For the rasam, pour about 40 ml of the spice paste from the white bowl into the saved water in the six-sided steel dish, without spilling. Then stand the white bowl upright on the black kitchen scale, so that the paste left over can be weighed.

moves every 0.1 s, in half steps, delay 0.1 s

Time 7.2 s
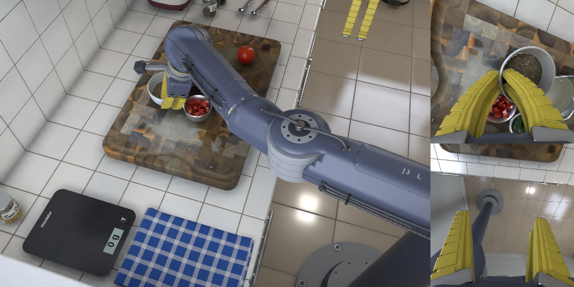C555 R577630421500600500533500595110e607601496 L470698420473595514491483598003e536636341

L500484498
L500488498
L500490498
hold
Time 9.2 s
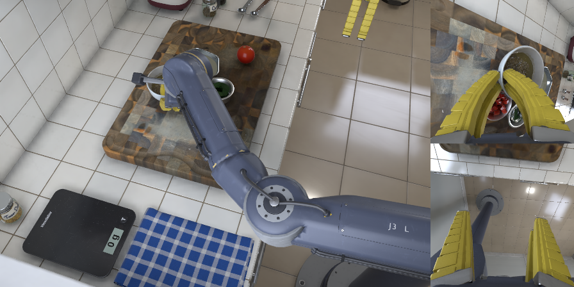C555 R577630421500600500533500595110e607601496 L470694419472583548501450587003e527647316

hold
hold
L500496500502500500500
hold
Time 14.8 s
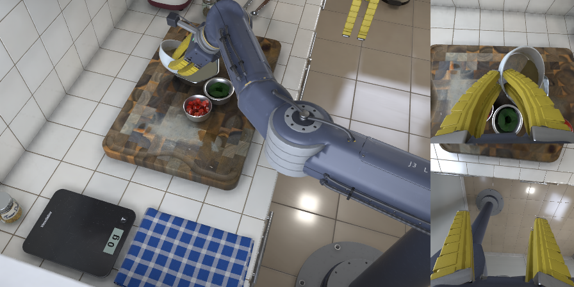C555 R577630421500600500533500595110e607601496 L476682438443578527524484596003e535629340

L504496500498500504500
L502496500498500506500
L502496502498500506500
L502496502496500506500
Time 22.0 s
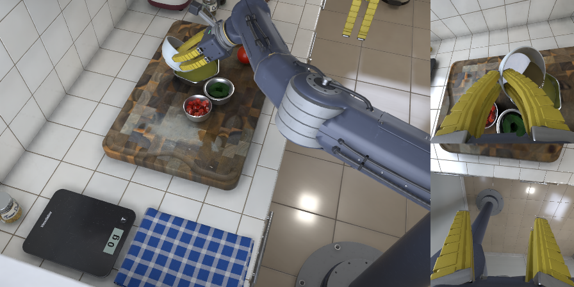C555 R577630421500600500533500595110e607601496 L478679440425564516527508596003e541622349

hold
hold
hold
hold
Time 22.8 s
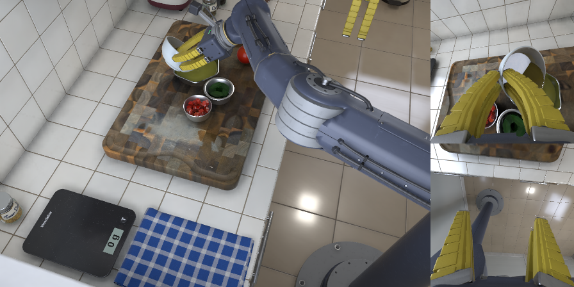C555 R577630421500600500533500595110e607601496 L478679440425564516527508596003e541622349

hold
hold
hold
hold
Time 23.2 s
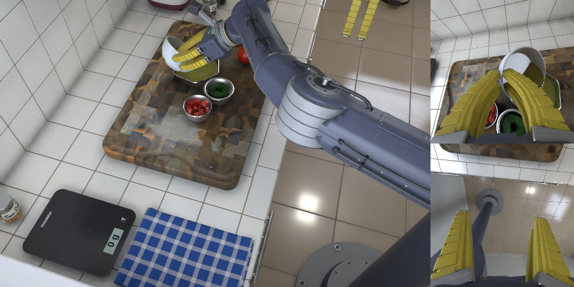C555 R577630421500600500533500595110e607601496 L478679440425564516527508596003e541622349

hold
hold
hold
hold
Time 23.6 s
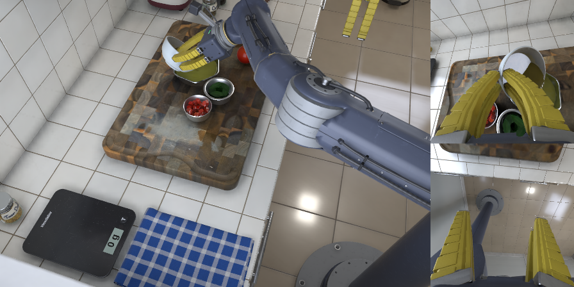C555 R577630421500600500533500595110e607601496 L478679440425564516527508596003e541622349

hold
hold
hold
hold
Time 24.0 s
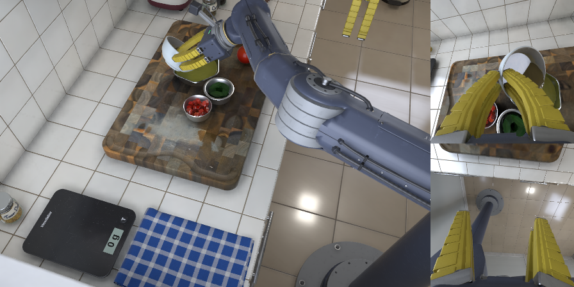C555 R577630421500600500533500595110e607601496 L478679440425564516527508596003e541622349

hold
hold
hold
hold
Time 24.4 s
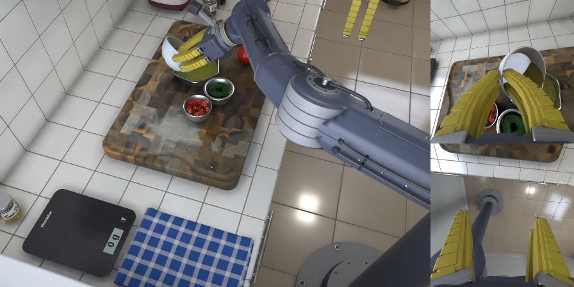C555 R577630421500600500533500595110e607601496 L478679440425564516527508596003e541622349

hold
hold
hold
hold
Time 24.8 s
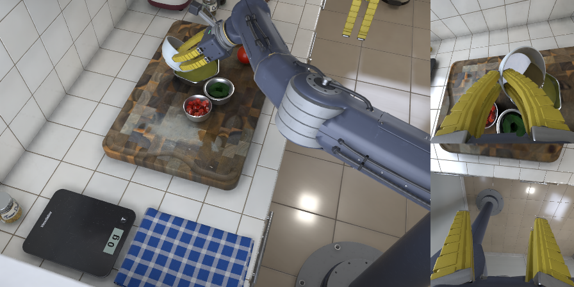C555 R577630421500600500533500595110e607601496 L478679440425564516527508596003e541622349

hold
hold
hold
hold
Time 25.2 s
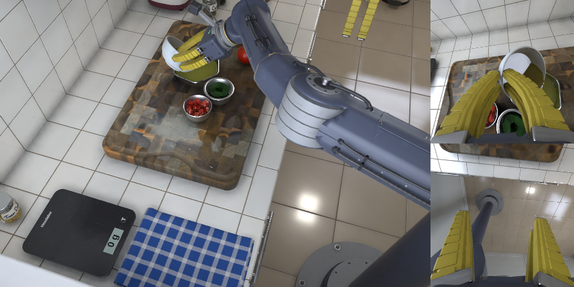C555 R577630421500600500533500595110e607601496 L478679440425564516527508596003e541622349

hold
hold
hold
L502498500
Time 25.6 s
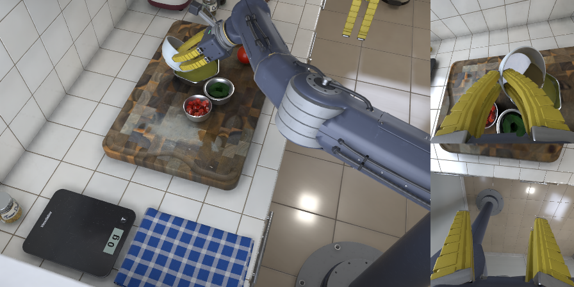C555 R577630421500600500533500595110e607601496 L478679440425564516527508596003e541622349

L502498500500502502500
L502498500500502504500
L500498502500502504500
L500496502498502504500
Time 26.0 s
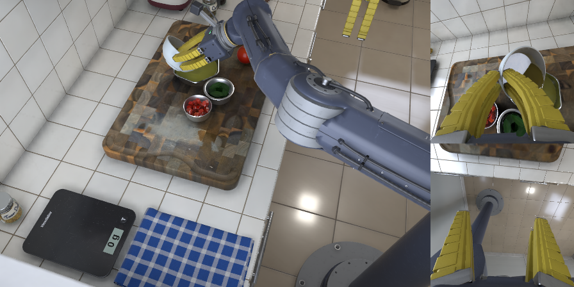C555 R577630421500600500533500595110e607601496 L478679441424563516528509595003e541621349

L500496502498500504500
L502498502498500504500
hold
L502498500
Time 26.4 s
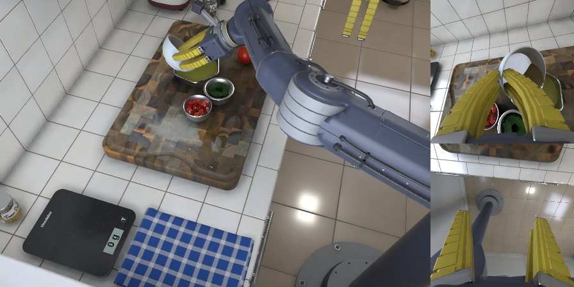C555 R577630421500600500533500595110e607601496 L478679441423562515529512595003e541621350

hold
hold
hold
hold
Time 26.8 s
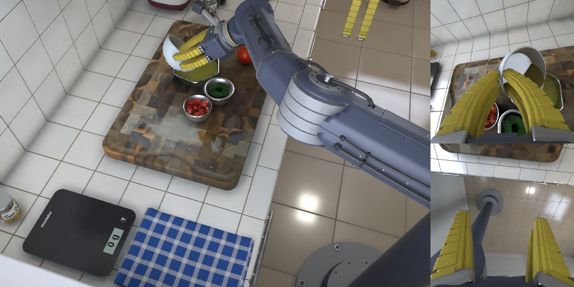C555 R577630421500600500533500595110e607601496 L479679441423562516529512595003e541621350

hold
hold
hold
hold
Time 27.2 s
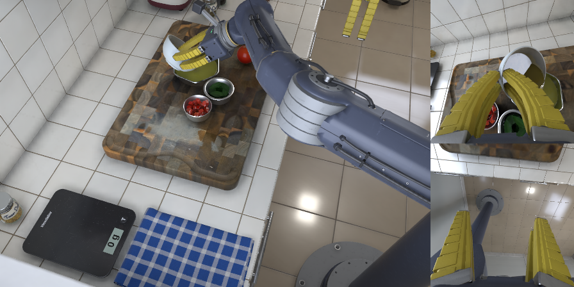C555 R577630421500600500533500595110e607601496 L478679441423562515529512595003e541621350

hold
hold
hold
hold
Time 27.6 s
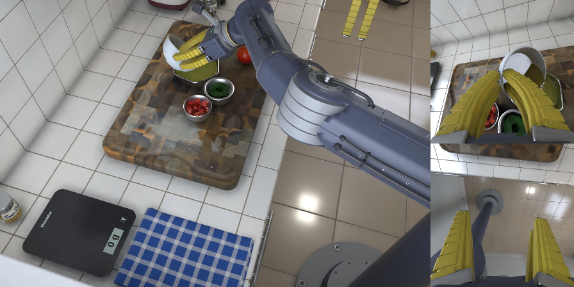C555 R577630421500600500533500595110e607601496 L479679441423562515529512595003e541621350

hold
hold
hold
hold
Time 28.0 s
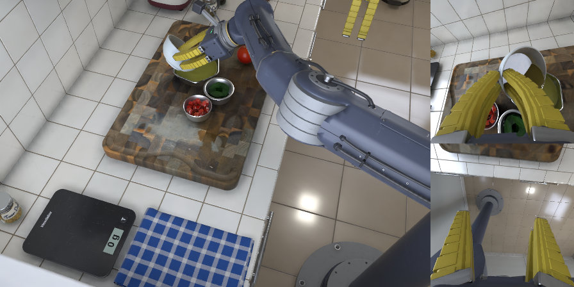C555 R577630421500600500533500595110e607601496 L479679441423562516529512595003e541621350

hold
hold
hold
hold
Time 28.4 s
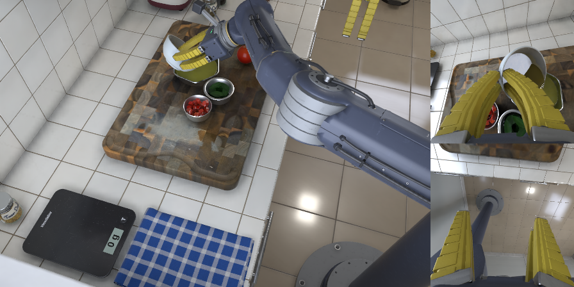C555 R577630421500600500533500595110e607601496 L479679441423562516529512595003e541621350

hold
hold
hold
hold
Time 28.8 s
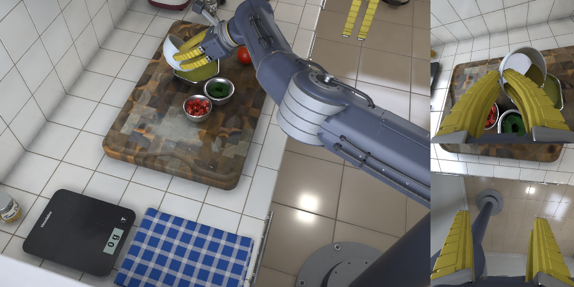C555 R577630421500600500533500595110e607601496 L479679441423562516529512595003e541621350

hold
hold
hold
hold
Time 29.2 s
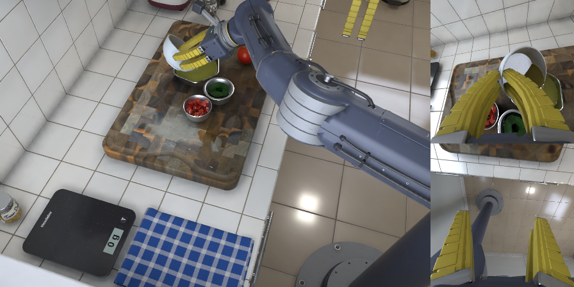C555 R577630421500600500533500595110e607601496 L479679441423562516529512595003e541621350

hold
hold
hold
hold
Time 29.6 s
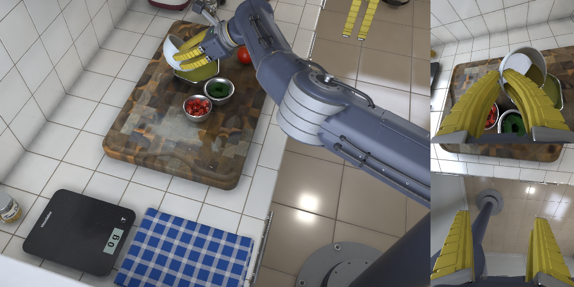C555 R577630421500600500533500595110e607601496 L479679441423562516529512595003e541621350

hold
hold
hold
hold
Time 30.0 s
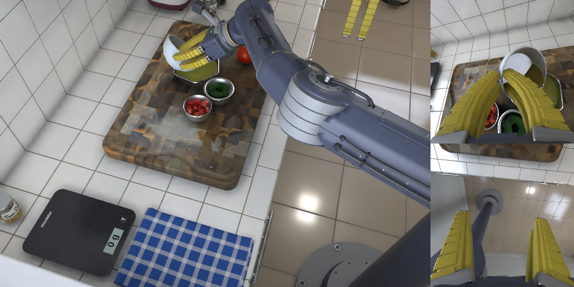C555 R577630421500600500533500595110e607601496 L479679441423562516529512595003e541621350

hold
hold
hold
hold
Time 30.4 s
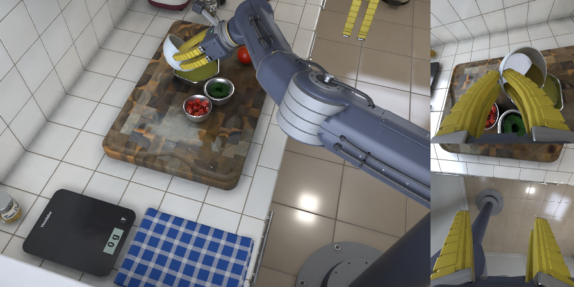C555 R577630421500600500533500595110e607601496 L479679441423562516529512595003e541621350

hold
hold
hold
hold
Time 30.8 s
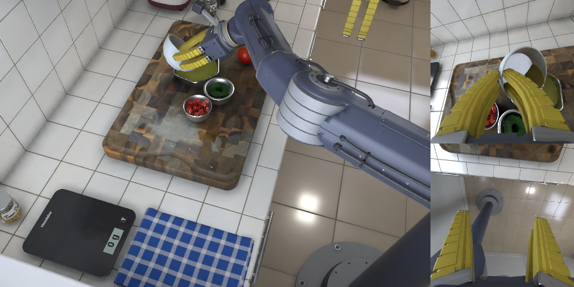C555 R577630421500600500533500595110e607601496 L479679441423562516529512595003e541621350

hold
hold
hold
hold
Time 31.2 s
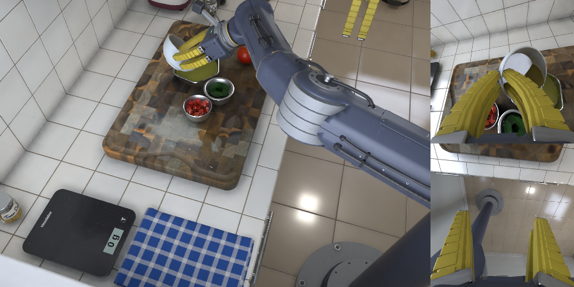C555 R577630421500600500533500595110e607601496 L479679441423562516529512595003e541621350

hold
hold
hold
hold
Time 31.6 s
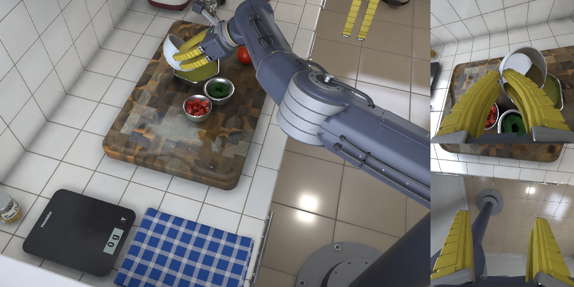C555 R577630421500600500533500595110e607601496 L479679441423562516529512595003e541621350

hold
hold
hold
hold
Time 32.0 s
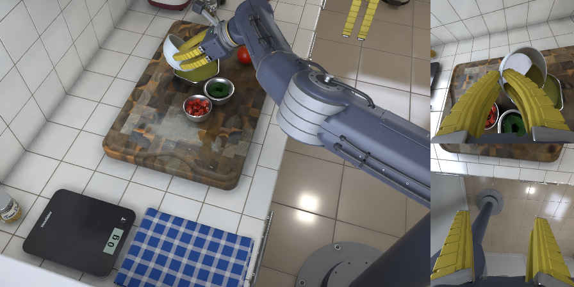C555 R577630421500600500533500595110e607601496 L479679441423562516529512595003e541621350

hold
hold
hold
hold
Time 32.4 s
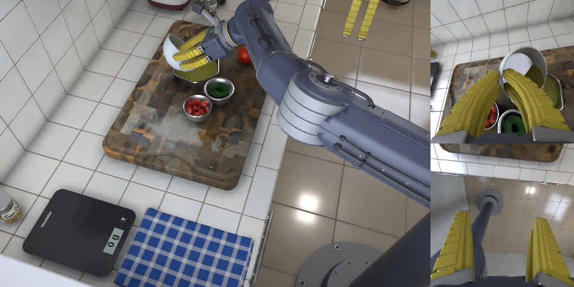C555 R577630421500600500533500595110e607601496 L479679441423562516529512595003e541621350

hold
hold
hold
hold
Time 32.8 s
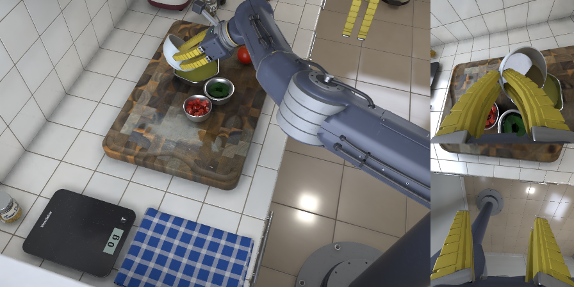C555 R577630421500600500533500595110e607601496 L479679441423562516529512595003e541621350

hold
hold
hold
hold
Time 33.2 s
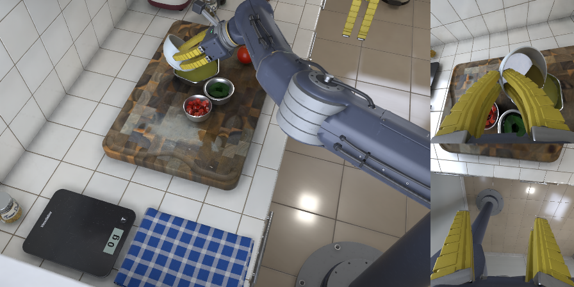C555 R577630421500600500533500595110e607601496 L479679441423562516529512595003e541621350

hold
hold
hold
hold
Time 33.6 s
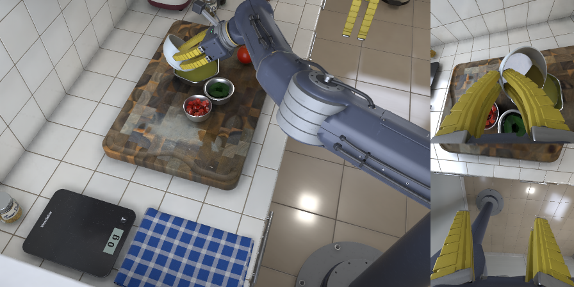C555 R577630421500600500533500595110e607601496 L479679441423562516529512595003e541621350

hold
hold
hold
hold
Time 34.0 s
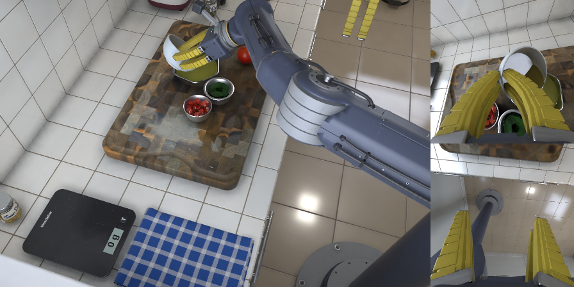C555 R577630421500600500533500595110e607601496 L479679441423562516529512595003e541621350

hold
hold
hold
hold
